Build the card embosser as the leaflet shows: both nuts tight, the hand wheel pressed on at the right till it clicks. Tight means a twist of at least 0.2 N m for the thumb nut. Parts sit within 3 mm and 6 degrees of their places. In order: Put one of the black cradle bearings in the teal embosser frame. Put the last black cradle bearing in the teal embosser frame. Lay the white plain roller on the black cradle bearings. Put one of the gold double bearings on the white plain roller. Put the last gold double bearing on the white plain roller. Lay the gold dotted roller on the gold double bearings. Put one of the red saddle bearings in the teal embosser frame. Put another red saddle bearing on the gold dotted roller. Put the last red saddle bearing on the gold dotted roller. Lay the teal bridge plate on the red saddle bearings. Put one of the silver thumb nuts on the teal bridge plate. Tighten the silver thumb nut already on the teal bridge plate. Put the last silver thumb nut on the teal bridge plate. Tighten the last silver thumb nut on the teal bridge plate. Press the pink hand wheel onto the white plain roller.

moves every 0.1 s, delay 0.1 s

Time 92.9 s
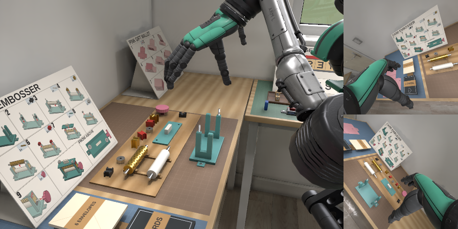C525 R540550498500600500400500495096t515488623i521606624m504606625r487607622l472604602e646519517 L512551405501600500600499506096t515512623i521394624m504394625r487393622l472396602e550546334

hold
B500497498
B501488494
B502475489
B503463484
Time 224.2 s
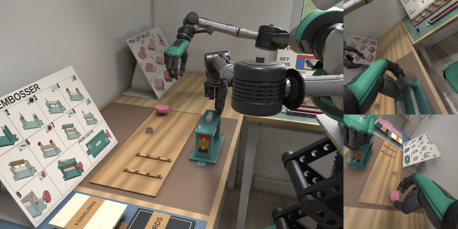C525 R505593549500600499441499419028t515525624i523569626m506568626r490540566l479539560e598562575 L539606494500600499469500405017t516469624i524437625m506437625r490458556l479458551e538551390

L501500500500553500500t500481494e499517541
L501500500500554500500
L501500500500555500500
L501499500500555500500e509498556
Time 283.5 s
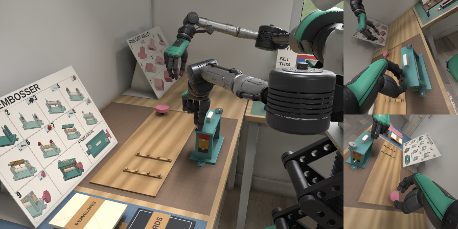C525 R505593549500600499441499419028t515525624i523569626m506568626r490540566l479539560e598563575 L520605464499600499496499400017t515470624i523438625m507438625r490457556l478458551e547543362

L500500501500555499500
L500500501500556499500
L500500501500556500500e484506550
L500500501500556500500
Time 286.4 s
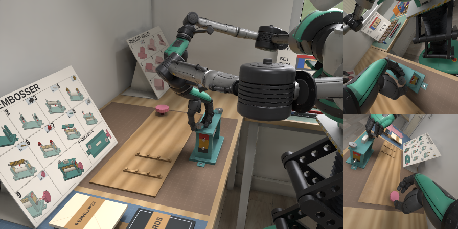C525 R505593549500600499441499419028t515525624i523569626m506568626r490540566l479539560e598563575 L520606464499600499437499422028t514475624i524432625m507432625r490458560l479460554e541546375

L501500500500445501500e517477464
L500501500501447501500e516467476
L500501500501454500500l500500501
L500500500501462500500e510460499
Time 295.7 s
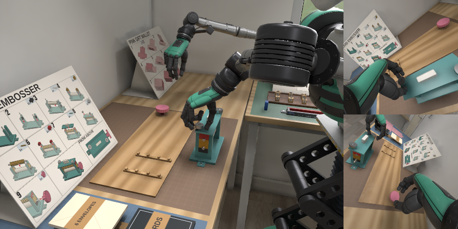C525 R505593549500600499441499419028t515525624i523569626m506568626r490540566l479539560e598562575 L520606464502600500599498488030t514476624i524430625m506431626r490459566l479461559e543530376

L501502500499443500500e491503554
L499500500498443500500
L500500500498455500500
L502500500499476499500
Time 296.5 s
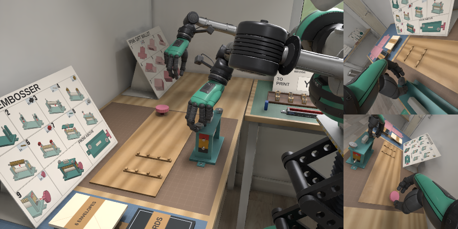C525 R505593549500600499441499419028t515525624i523569626m506568626r490540566l479539560e598562576 L519606464501600501571499570029t515475625i524431626m506431626r490459566l479461559e539533400

Lt500493500i500506500m500506500
hold
Lt500496499m500502499
Lt501491497i500503499m500504498
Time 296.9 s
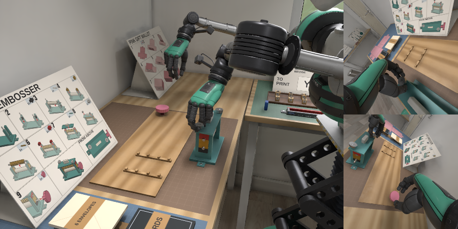C525 R505593549500600499441499419028t515525624i523569626m506568626r490540566l479539560e598562576 L519606464501600500571499570022t515472625i524436626m506435626r490459566l479461559e539533400

Lt501483494i499506497m500508496r500500497l500500498
L501501500500504500500t502477492i499509497m499510496
L501501500500522500500t502480493l501500497e502491486
L500501499500543500500t501483495r500500497l501499497
L500500499500555500500t500486496i499507498m500508497
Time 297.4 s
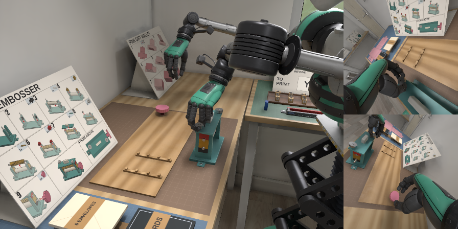C525 R505593549500600499441499419028t515525624i523569626m506568626r490540566l479539560e598562576 L520606464501600500583499556016t516468624i524437625m505437625r490459563l479461557e540531395

L500500499500557500500t500483495i498508498m501508497r500500497l500500498e509491452
L500500500500558500500t500481493i498509497m501509496r500500497l500500498
L500500500500558500500m500509497l500500498
L500500500501557500500t499480493r500499497l500499498e515504455
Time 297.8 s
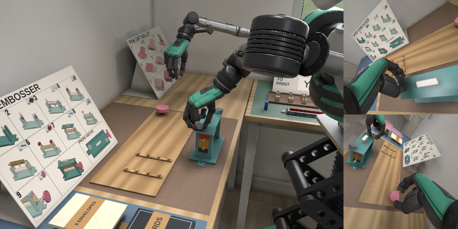C525 R505593549500600499441499419028t515525624i523569626m506568626r490540566l479539560e598562575 L520606464501600499599499490016t517469624i524437625m506437624r490459560l479460554e543528381

L500500500501555500500m500509497l500499498e515497465
L500500500501549500500e512493478
L500500500501542500500
L501500501501537499500t497481493i499512496m500507497r499499499l500499499
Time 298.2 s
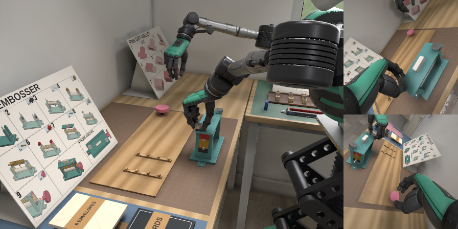C525 R505593549500600499441499419028t515525624i523569626m506568626r490540566l479539560e598561575 L520606464500600498561498421017t518469624i522435625m506438625r490459557l479459552e549527365

L502500502501536499500i500512496e498521492
L503500503501538499500e495540490
L505500503500539499500m500503499r500499499e492551496
L507499502499544499500t505482494m500503499e491551505
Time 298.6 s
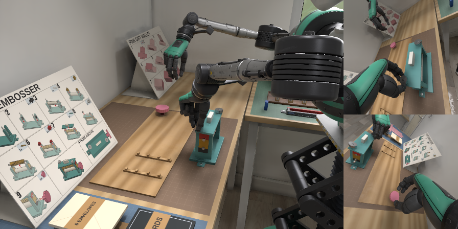C525 R505594549500600499441499419028t515525624i523569626m506568626r490540566l479539560e598562576 L518606464498600499515500401010t510464622i521433625m506444622r490458556l478458551e547540362

L510500501499551498500e487541520
L512500500499558497500t506490497i501513497e484527533
L515500498498561497500m500502499e483516543
L516500496498562497500i503513497m500503499e485510549
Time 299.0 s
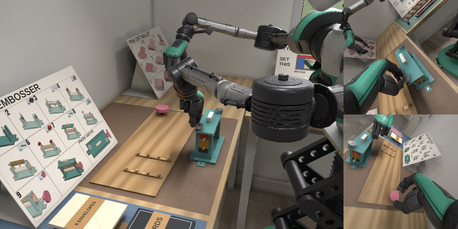C525 R504594550500600499441499419028t515525624i523569626m506568626r490540566l479539560e598562576 L517606465497600500450499414000t513454620i520438624m506445622r490457556l478458551e541551374

L510500494498560499500t506496499i501509498m500503500e487505552
L506501493498559499500t508499501i500507498m500502500e491497553
L502501491498559499500t508502502i500505499m500501500e494493552
L500500491498559500500t509504503i500503500m500500501e498492549
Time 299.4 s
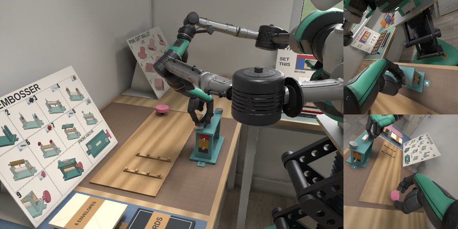C525 R505593550500600499441499419028t515525624i523569626m506568626r490540566l479539560e598562576 L520606466498600502402499478000t507455620i523439625m506443623r490457556l478458551e538551395

L499501492497558500500t509506503i500503500m500499501r500500501l500500501e502492542
L497500492497558501500t509506503i500503499r500501502l500501502e503484537
L496501493498557501500t509506503i500503499m500499500r500501503l501501503e503483529
L496501494498544501500t510505502m500498500r500501504l501501503e503486516
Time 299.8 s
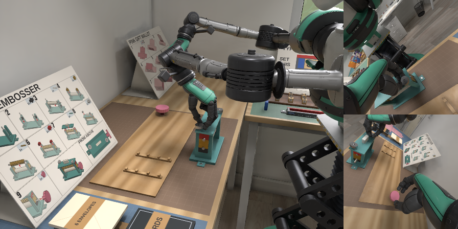C525 R506593550500600499441499419028t515525624i523569626m506568626r490540566l479539560e598562575 L521606465500600503411498546004t505459621i523437626m506443624r490457556l478459551e538548407

L496501495498522500500i500504499r500501504l501501503e501495509
Lt509502501i500504499r500501503l500501503
Lr500501503
Li500503499l500500502
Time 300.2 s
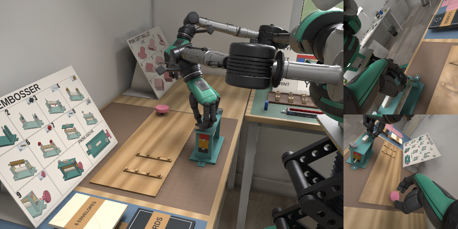C525 R505593549500600499441499419028t515525624i523569626m506568626r490540566l479539560e598562575 L521606464501600502437499577012t507466623i523436626m506441624r490459561l479460556e539545411

Lt505499500i500502499
L497501498499498501500t499497499i500501500r500500499l500500499
L497501498499496501500t498498499i500500501
L497501498499491501500t498499499i500499500m500499500
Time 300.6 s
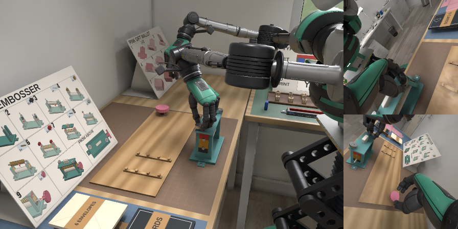C525 R505593549500600499441499419028t515525624i523569626m506568626r490540566l479539560e598562576 L521606464500600502435499576015t508468624i523435626m506440625r490460562l479460556e539545412

L497501498499482501500t500501500i500498500m500498500
L498501498500466500500t500502500i500497500m500497500
L498501498500452500500t503507500i500493500m500493500r500500501l500500501e497507477
L499501498500445500500t507508501m500493500r500500502l500500502
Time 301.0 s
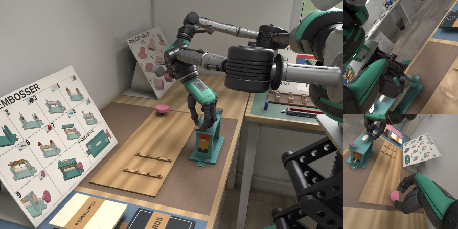C525 R505593549500600499441499419028t515525624i523569626m506568626r490540566l479539560e598562576 L520606464499600501419499559018t506469623i523434626m506437625r490460562l478460556e539546409

L501500499500444500500t507506501i500493499m500493500e498504460
L502500499500443499500t505502501m500498501r500500502l500500502
L501500500500443499500t503500500r500500503l501500502e504500449
L500500499500443499500i500502500m500501500
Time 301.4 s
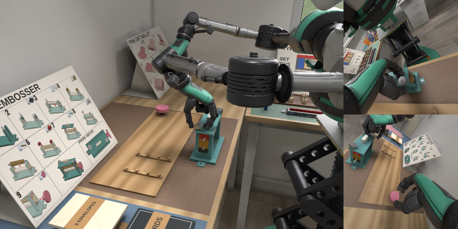C525 R505593549500600499441499419028t515525624i523569626m506568626r490540566l479539560e598562575 L520606464499600500403499477032t513476624i523428625m506430625r490460564l478461558e538548390

L500500499500443500500i500504500e511494447
L500500499500443500500
L500500499500443500500m500500501e516485456
L501500500501444500500
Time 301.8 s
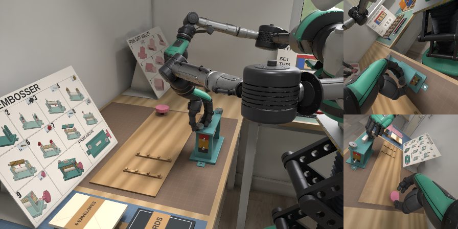C525 R505593549500600499441499419028t515525624i523569626m506568626r490540566l479539560e598562576 L520606464498600499439498421029t515475624i523431625m506431625r490460566l479461559e541546375

L501500500501447500500e516466475
L501500500501454499500i500500501
L500500499501462499500m500499501e509459500
L501500500501466500500e508464505
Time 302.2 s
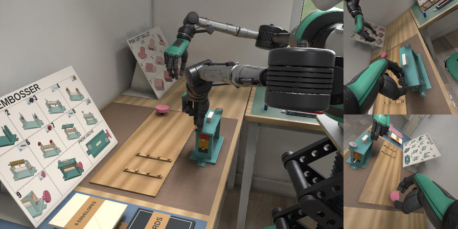C525 R505593549500600499441499419028t515525624i523569626m506568626r490540566l479539560e598562576 L520606464500600499512499401029t515475624i523432625m506431626r490460566l479461559e548531364

L501501500499467500500e504478505
L501501500499466500500m500500499e499499502
L499501500499465500500
L499501500500460500500
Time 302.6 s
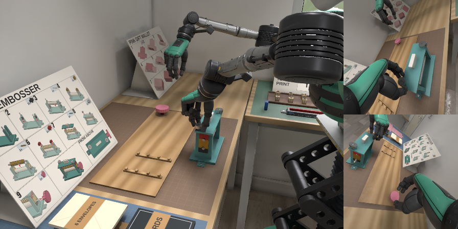C525 R505593549500600499441499419028t515525624i523569626m506568626r490540566l479539560e598562576 L521606464500600499555499417029t515475624i523432625m506431625r490460566l479461559e549527366

L499501500500453500500i500498500
L499500500500447501500
L500499500499444501500e485498545
L499499500499443500500i500501500
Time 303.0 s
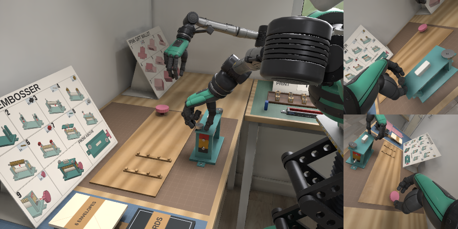C525 R505593549500600499441499419028t515525624i523569626m506568626r490540566l479539560e598562576 L520606464501600500594499467030t515475624i524431625m506431625r490460566l479461559e544527377

L500500501499443500500i500501500e488501552
L501501501499443500500
L500500501499443500500
L501500500499453499500t501500501e496511537
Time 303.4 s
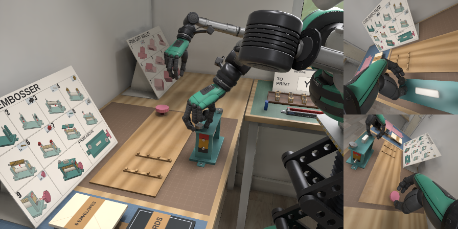C525 R505593549500600499441499419028t515525624i523569626m506568626r490540566l479539560e598562576 L519606464500600501590499543029t514475624i524431625m506431625r490460566l479461559e540530396

L502500500499474499500
hold
L501500500499499499500
hold
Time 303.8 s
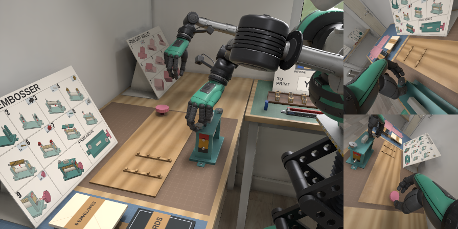C525 R505593549500600499441499419028t515525624i523569626m506568626r490540566l479539560e598562576 L519606464500600501571499570028t514475625i524431625m506431625r490460566l479461559e540531401

Lt501497500i500502500m500501500
Lt500494500i500505500m500504501
Li500505500
Lt500494500i500505500m500505500
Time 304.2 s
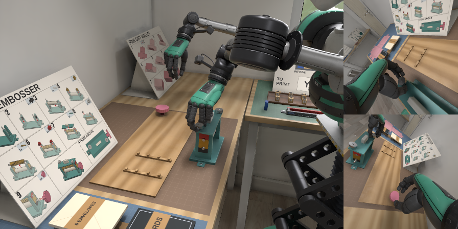C525 R505593549500600499441499419028t515525624i523569626m506568626r490540566l479539560e598562576 L520606464501600500571499570024t515472625i524434626m506433625r490460566l479461559e540531401

Lt500496499i500502499m500502499
Lt501488496i499505498m500505497r500500498l500500499
Lt502481493i499508497m500509496r500500497l500500497
Lt503478492i498510497m500509496
L500500499500502500500m499509497r500500497
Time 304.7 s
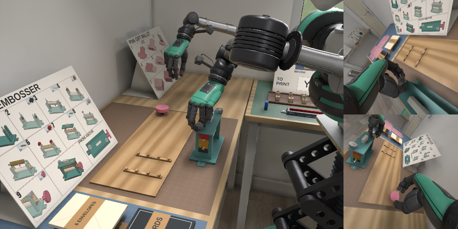C525 R505593549500600499441499419028t515525624i523569626m506568626r490540566l479539560e598562576 L520606464501600500571499570018t515469624i524436625m507436625r490460564l479460557e540531401

L500500499500519500500i498510497r500500497l500500498
L499500499500541500500l500500498
L500500499500554500500t501481494r500500497l500499498e505490458
L500500499500558501500e509489452
